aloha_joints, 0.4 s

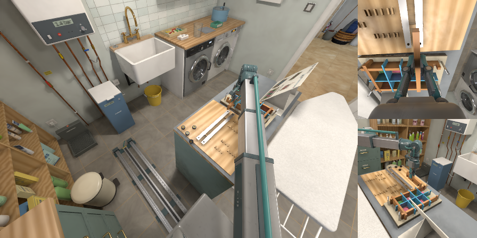R joints -33 96 177 178 0 -97 34, 728 439 982, -1 0 -100, 2 100 0, 11. Torso joints 630. Base. Camera 6 225 1613, 42 45 -79, 73 -68 0
[-0.573, 1.681, 0.177, 0.178, 0.005, -1.687, 0.591, 0.11, 0.630, 0.000, 0.000, 0.000]

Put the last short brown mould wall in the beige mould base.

[-0.560, 1.662, 0.230, 0.231, 0.005, -1.662, 0.581, 0.00, 0.630, 0.000, 0.000, 0.000]
